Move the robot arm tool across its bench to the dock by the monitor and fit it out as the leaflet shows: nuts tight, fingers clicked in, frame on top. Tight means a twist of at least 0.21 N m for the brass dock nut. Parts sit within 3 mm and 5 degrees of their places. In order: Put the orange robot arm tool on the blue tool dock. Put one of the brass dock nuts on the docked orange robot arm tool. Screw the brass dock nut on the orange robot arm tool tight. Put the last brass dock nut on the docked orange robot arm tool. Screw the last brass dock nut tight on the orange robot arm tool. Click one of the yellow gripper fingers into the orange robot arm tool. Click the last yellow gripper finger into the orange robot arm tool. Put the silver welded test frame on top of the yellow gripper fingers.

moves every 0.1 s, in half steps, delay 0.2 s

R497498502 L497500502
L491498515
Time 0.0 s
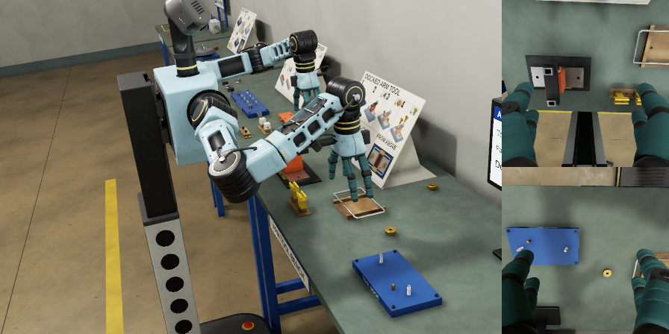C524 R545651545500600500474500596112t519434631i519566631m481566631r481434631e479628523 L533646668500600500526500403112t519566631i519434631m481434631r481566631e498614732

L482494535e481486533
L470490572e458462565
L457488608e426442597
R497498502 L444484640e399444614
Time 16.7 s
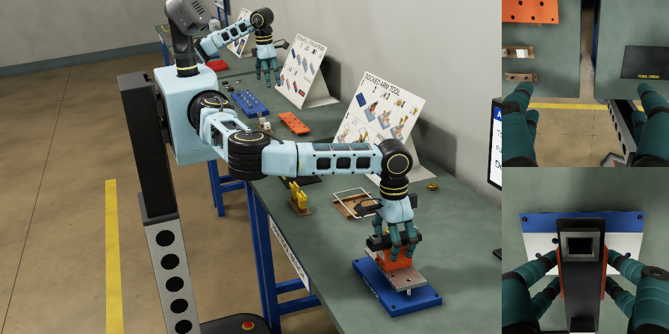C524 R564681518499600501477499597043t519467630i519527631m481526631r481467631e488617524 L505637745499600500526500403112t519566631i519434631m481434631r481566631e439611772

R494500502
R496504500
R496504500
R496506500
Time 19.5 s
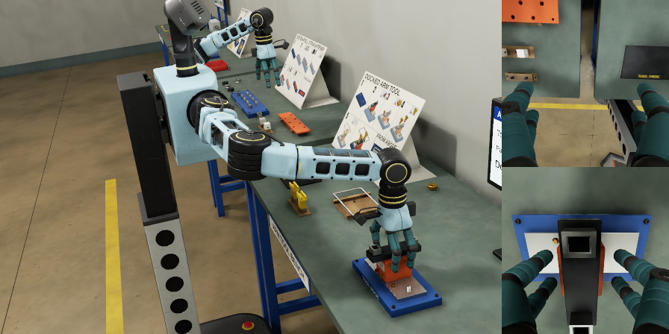C524 R564682518499600501475499597069t519456631i519541631m481542631r481456631e488617524 L504637745499600500526500403112t519566631i519434631m481434631r481566631e439611772

R528422589500446500500
R542460630500420500500
R548498654500404500500
R549526663500392500500
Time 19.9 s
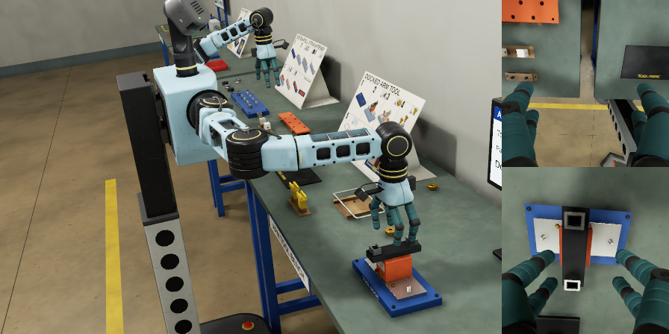C524 R568669529500600500453499588067t519458631i519542631m481542631r481458631e491617525 L504637745500600500526500403112t519566631i519434631m481434631r481566631e439611772

R547540662500388500500
R543542657502384499500e579518554
R540544655502384499500e579516561
R540544655502384499500e581516572
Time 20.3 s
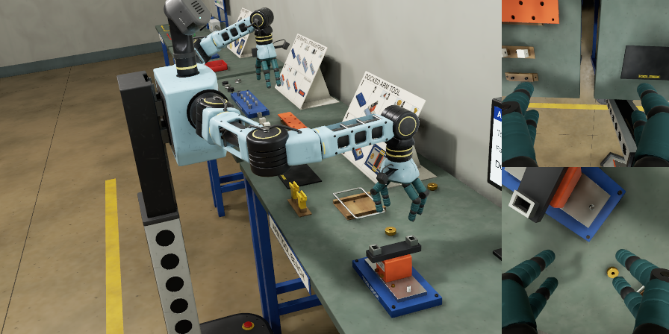C524 R577674555499600500411499546067t519458631i519542631m481542631r481458631e504620532 L505637745499600500526500403112t519566631i519434631m481434631r481566631e439611772

R542546658502388499500e582520583
R545544659502396499500e579522594
R545542652503408498500e573522600
R538536627502432496500
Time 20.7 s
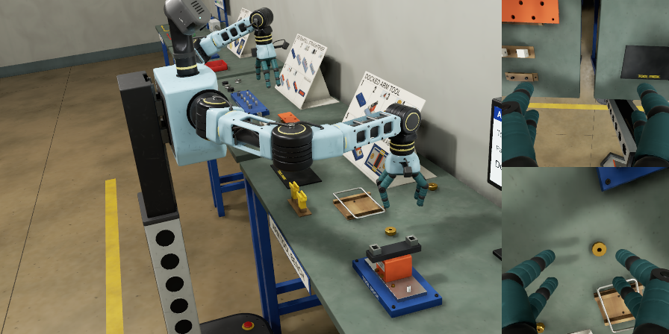C524 R584681577498600499400498492067t519458631i519542631m481542631r481458631e517623544 L504637745500600500526500403112t519566631i519434631m481434631r481566631e439611772

R528530596501456497500
R516518559501478497500
hold
R501502509
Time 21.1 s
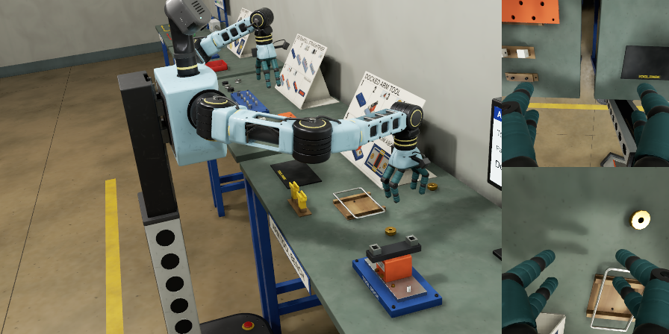C524 R591687598499600500411499455067t519458631i519542631m481542631r481458631e526625557 L504637745499600500526500403112t519566631i519434631m481434631r481566631e439611772

hold
hold
hold
hold
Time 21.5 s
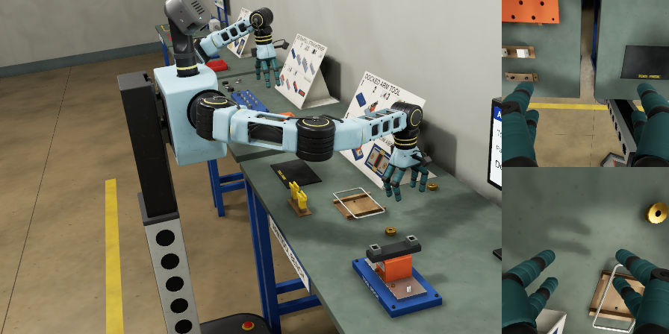C524 R591687599500600500411500454067t519458631i519542631m481542631r481458631e526626558 L504637745500600500526500403112t519566631i519434631m481434631r481566631e439611772

R499500498
R500502496
hold
hold
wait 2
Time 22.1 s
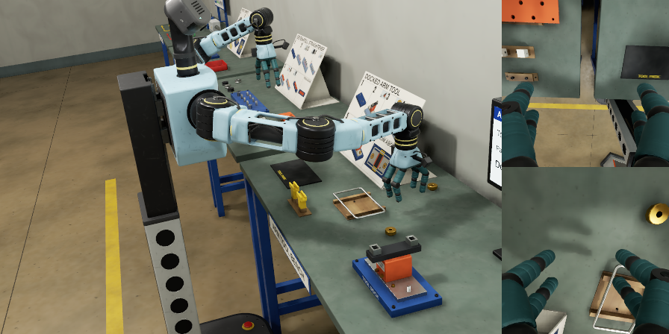C524 R591688599500600500411500454067t519458631i519542631m481542631r481458631e526626558 L504637745499600500526500403112t519566631i519434631m481434631r481566631e439611772

B501498503
B505491514
B511480532
R502502496 B517469549
R505504492 B521461560
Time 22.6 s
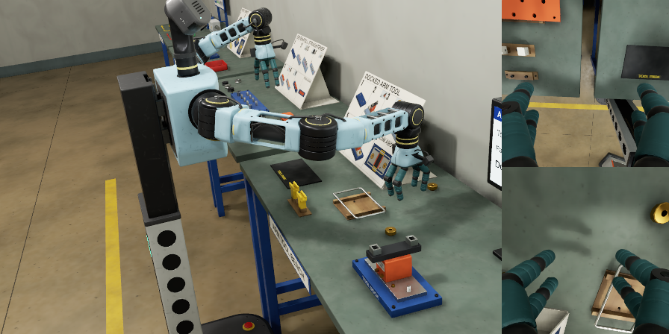C524 R597687605500600500414500449067t519458631i519542631m481542631r481458631e533626559 L501637746500600500532500405112t519566631i519434631m481434631r481566631e436611769

B522459564
B522461562
B518467553
B513476538
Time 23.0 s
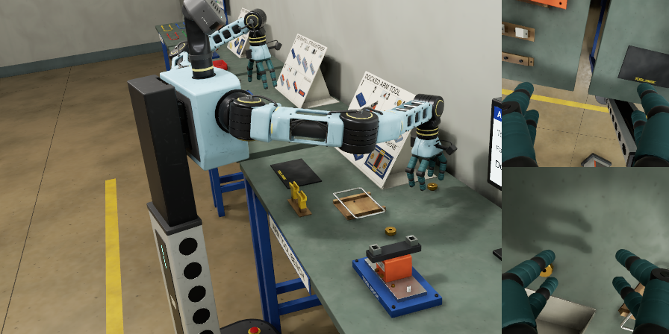C524 R614688618499600500423500436067t519458631i519542631m481542631r481458631e559626564 L498636742499600500546501411112t519566631i519434631m481434631r481566631e427611754

B506488519
hold
hold
hold
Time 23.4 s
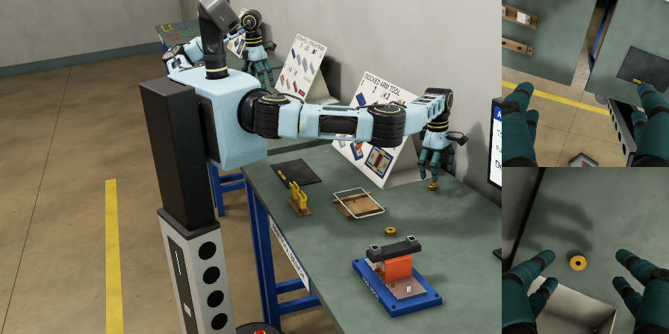C524 R620688626499600500428499430067t519458631i519542631m481542631r481458631e569626568 L495637741499600500553500415112t519566631i519434631m481434631r481566631e424611748

hold
hold
hold
hold
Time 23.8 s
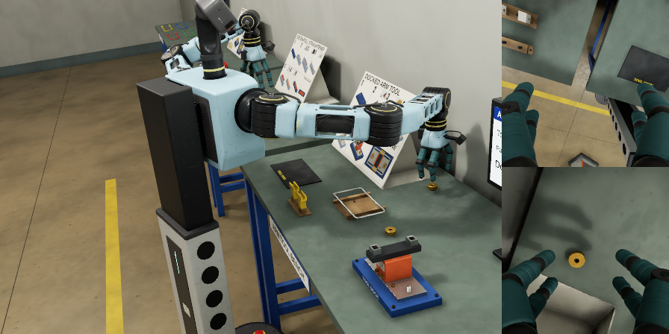C524 R620688626500600500428500431067t519458631i519542631m481542631r481458631e569626568 L494637742499600500552500415112t519566631i519434631m481434631r481566631e424611748

hold
hold
hold
hold
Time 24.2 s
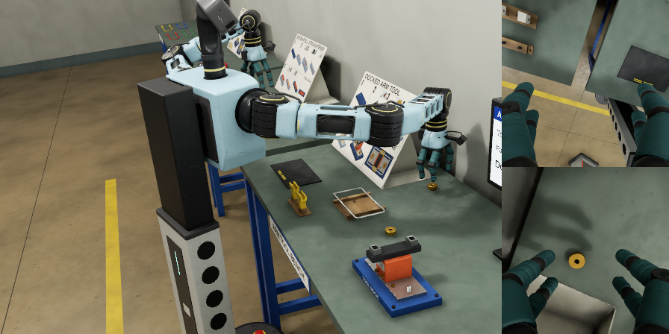C524 R620688626500600500428500431067t519458631i519542631m481542631r481458631e569626568 L494637742500600500552500415112t519566631i519434631m481434631r481566631e424611748

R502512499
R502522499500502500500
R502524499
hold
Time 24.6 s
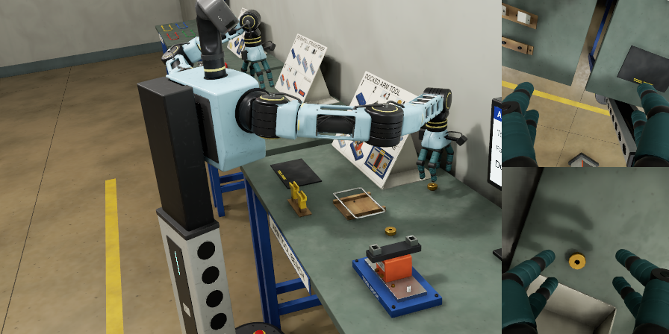C524 R620689626499600500428500431067t519458631i519542631m481542631r481458631e569626568 L494637742499600500552500415112t519566631i519434631m481434631r481566631e424611748

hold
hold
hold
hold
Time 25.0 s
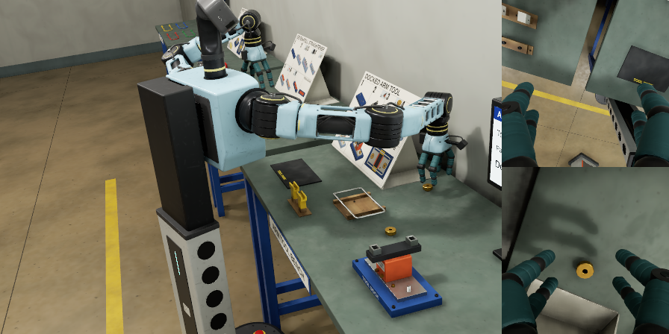C524 R620691626499600500427499431067t519458631i519542631m481542631r481458631e569627569 L494637742499600500552500415112t519566631i519434631m481434631r481566631e424611748

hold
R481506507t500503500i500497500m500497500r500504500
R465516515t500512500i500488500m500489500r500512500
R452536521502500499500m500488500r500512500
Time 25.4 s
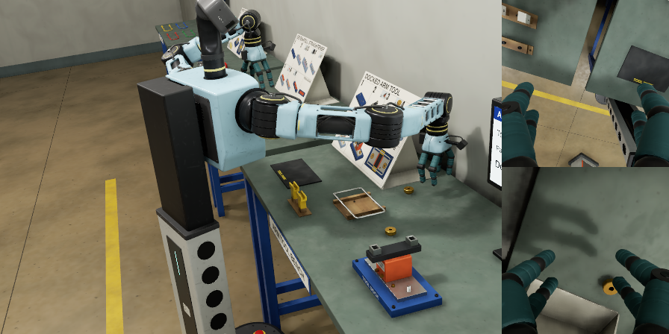C524 R620691626500600500427500431067t519459631i519542631m481542631r481458631e569627569 L495637742499600500552500415112t519566631i519434631m481434631r481566631e424611748

R450550522t500511500i500489500m500489500r500511500
R462554515t500507498i500489498m500489498r500511498
R477548508t500503500i500496500m500496500r500504500
R491532501t500509498i500486497m500486497r500513497
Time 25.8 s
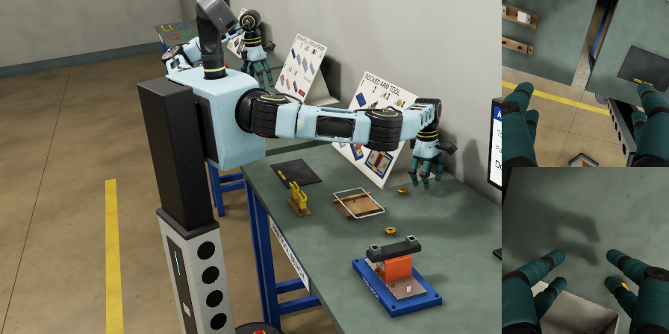C524 R612699630500600500427500431039t519473630i519528631m481528631r481472630e568630568 L494637742499600500552500415112t519566631i519434631m481434631r481566631e424611748

Rt500499501i500501501m500501501r500499501
hold
Ri500506501m500506501
hold
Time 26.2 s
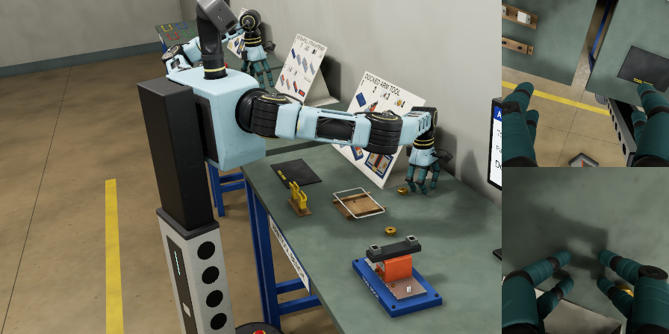C524 R612702630500600500427500431036t519473631i519525631m481525631r481474631e568631568 L495637742499600500552500415112t519566631i519434631m481434631r481566631e424611748

hold
R497478499
R497458499
R496438498
R496434498
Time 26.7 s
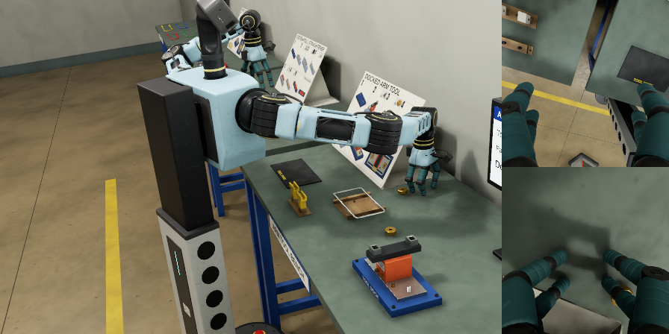C524 R612701630500600500427500431039t519472631i519527631m481528631r481473631e568630568 L495637742499600500552500415112t519566631i519434631m481434631r481566631e424611748

R496448498
hold
hold
hold
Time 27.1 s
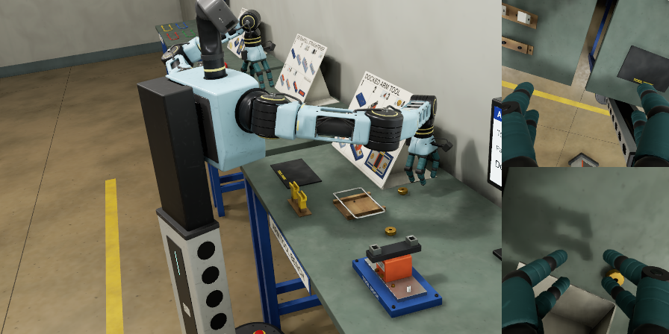C524 R612692630500600501427501431039t519472631i519528631m481528631r481473631e568627566 L494637742499600500552500415112t519566631i519434631m481434631r481566631e424611748

hold
hold
R491478494500506500500
R478460488500514500500
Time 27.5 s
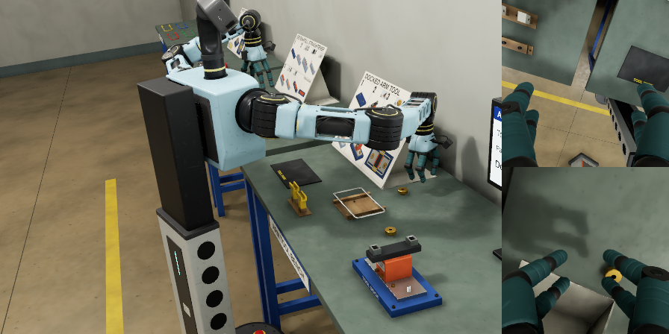C524 R612691630500600500427500431039t519472631i519528631m481528631r481473631e568627566 L494637742499600500552500415112t519566631i519434631m481434631r481566631e424611748

R445460473500530500500
R416480461500542500500
R420514463498540501500
R442538473499530503500
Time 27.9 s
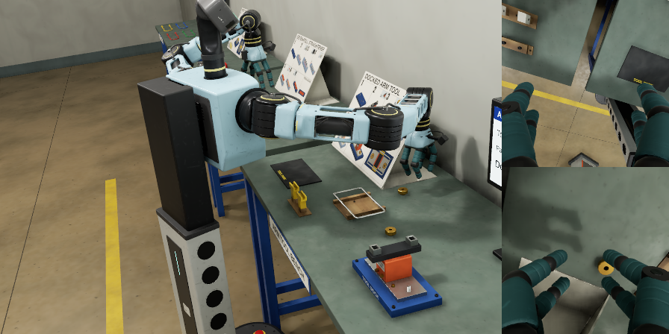C524 R603686627501600501417501444039t519472631i519528631m481528631r481473631e567626559 L494637742499600500552500415112t519566631i519434631m481434631r481566631e424611748

R470540486499516503500
hold
hold
hold
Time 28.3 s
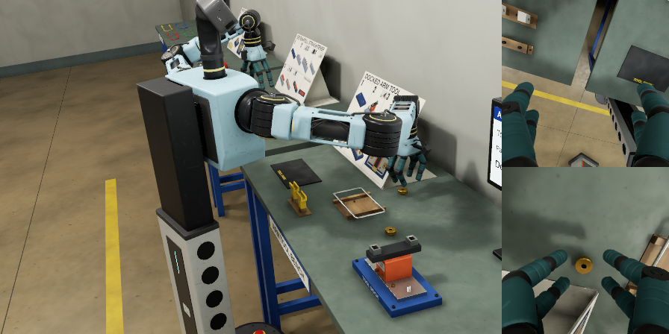C524 R598691624500600500412500452039t519472631i519528631m481528631r481473631e565627555 L495637742499600500552500415112t519566631i519434631m481434631r481566631e424611748

hold
hold
R493508512
R489520524
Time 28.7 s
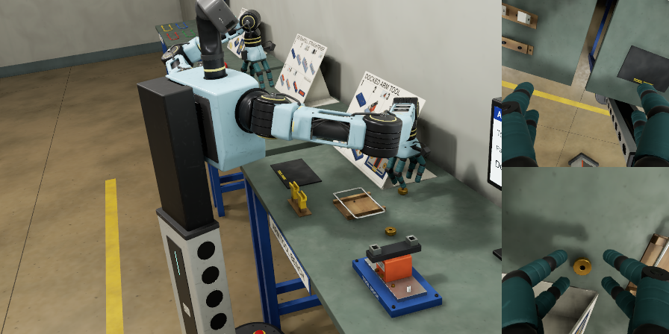C524 R598692624500600500412500452039t519472631i519528631m481528631r481473631e565627555 L494637742500600500552500415112t519566631i519434631m481434631r481566631e424611748

R487540527
R491552523
R494554513
R496544505
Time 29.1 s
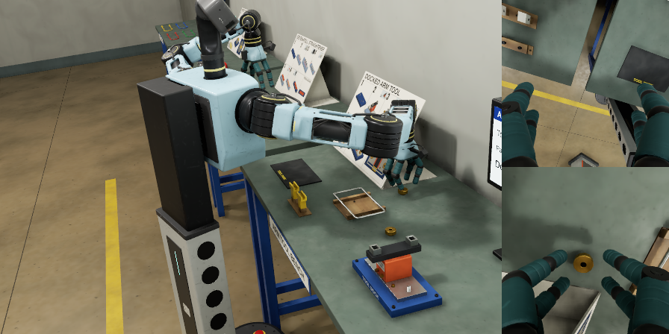C524 R597698628500600500412500452039t519472631i519528631m481528631r481473631e566629558 L494637742499600500552500415112t519566631i519434631m481434631r481566631e424611748

R497528499
hold
hold
hold
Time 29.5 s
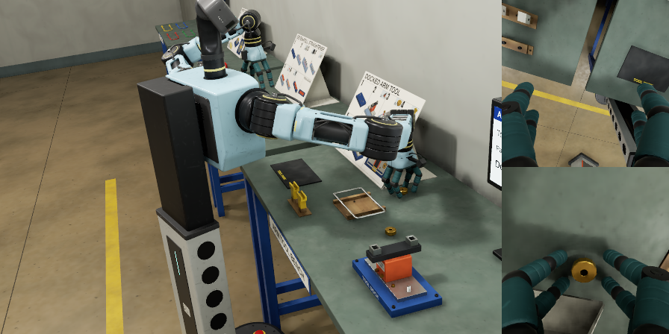C524 R596702629500600500412500452039t519472631i519528631m481528631r481473631e566632560 L494637742499600500552500415112t519566631i519434631m481434631r481566631e424611748

hold
Rt500505500i500495500m500495500r500505500
hold
Rt500505500m500495500r500505500
Rt500505500i500495500m500495500r500505500
Rt500505500i500495500m500495500r500505500
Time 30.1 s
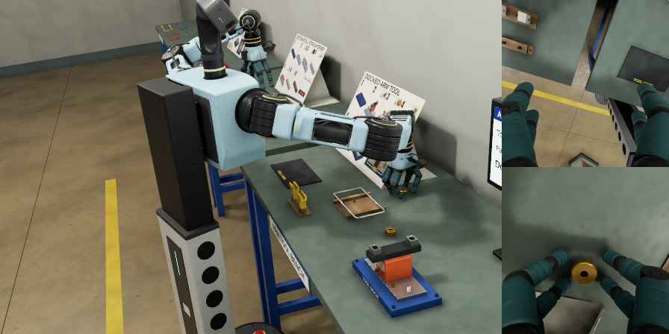C524 R596703629500600500412500452032t519476631i519524631m481524631r481476631e566632559 L494637742499600500552500415112t519566631i519434631m481434631r481566631e424611748

Rt500505500m500495500r500505500
Rt500505500i500495500m500495500r500505500
Rt500505500i500495500m500495500r500505500
R497486499t500505500m500495500r500505500
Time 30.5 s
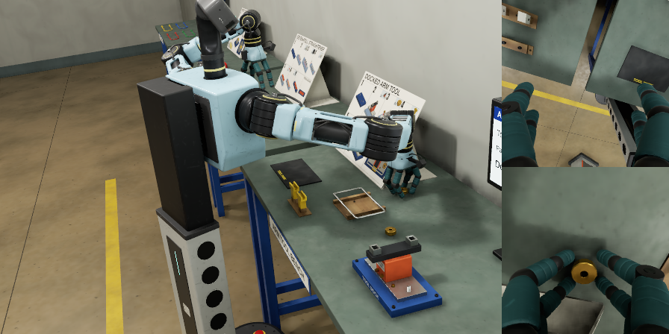C524 R596703629500600500412500452021t519482631i519519631m481519631r481481631e566632559 L494637742499600500552500415112t519566631i519434631m481434631r481566631e424611748

R498464501t500505500i500495500m500495500r500505500
R496446498500484500500t500505500i500495500m500495500r500505500
R495438492500452500500t500505500m500495500r500505500e501470487
R491440482500422500500t500505500i500495500m500495500r500505500
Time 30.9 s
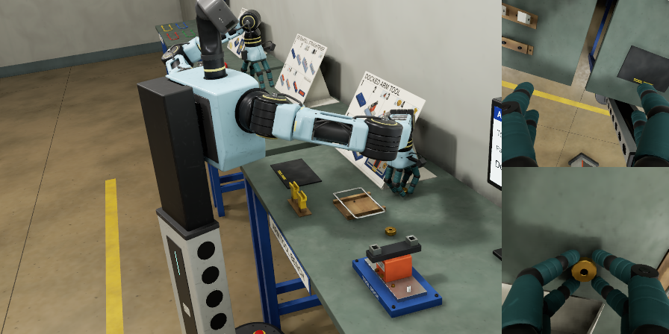C524 R596700629500600500412500452010t519488631i519514631m481514631r481487631e566630559 L495637742499600500552500415112t519566631i519434631m481434631r481566631e424611748

R490446473500400500500t500505500i500495500m500495500r500505500
R488454470500392500500t500505500i500495500m500495500r500505500
R484462467500388500500t500503500i500495500m500495500r500504500
R482466469500386500500t500503499i500497499m500497499r500504499
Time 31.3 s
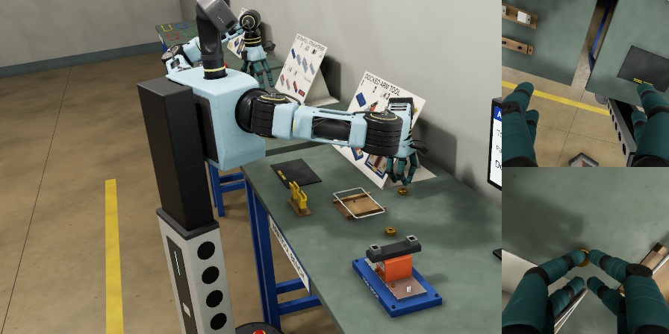C524 R595690626500600500439500421000t519493631i519509631m481508631r481492631e565626555 L494637742499600500552500415112t519566631i519434631m481434631r481566631e424611748

R480470468498386501500t500507496i500490495m500490495r500510495
R481472467498386501500t500510495i500486493m500486493r500515493
R483476466498386501500t500512494i500483491m500483491r500518491
R485478465500386500500t500511495
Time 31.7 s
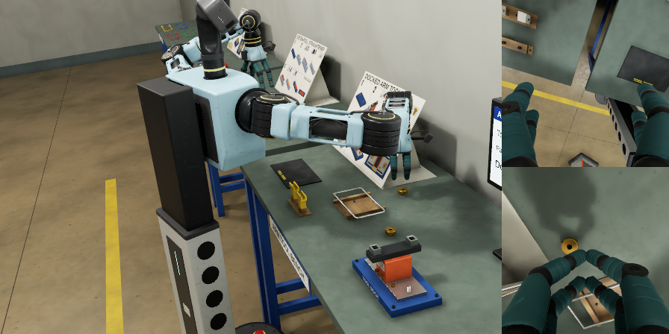C524 R591684621500600500505500400000t519496631i519507631m481506631r481494631e563624549 L494637742499600500552500415112t519566631i519434631m481434631r481566631e424611748

R486480464500386500500
R485480465500386500500
R484480463500386500500
R481480460498386501500
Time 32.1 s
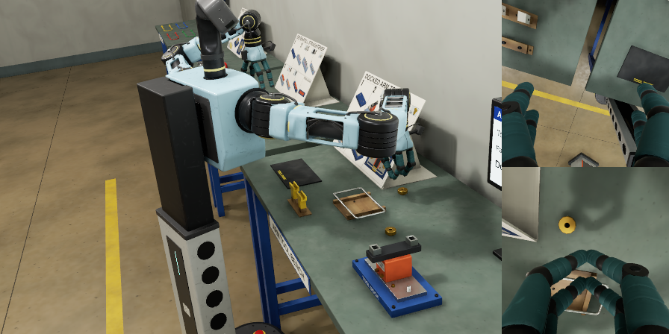C524 R589681615500600500564500423000t519496631i519507631m481506631r481495631e560622544 L494637742499600500552500415112t519566631i519434631m481434631r481566631e424611748

R479480456498386501500
R478480455498386501500
R477480453498390501500
R475480454499406503500
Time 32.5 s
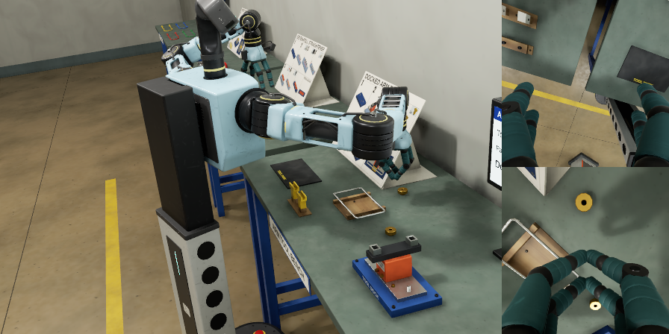C524 R586678609500600500595500468000t519496631i519507631m481506631r481495631e555621538 L494637742499600500552500415112t519566631i519434631m481434631r481566631e424611748

R476480456501430502500
R480484465501456502500
R489490479500478500500
hold
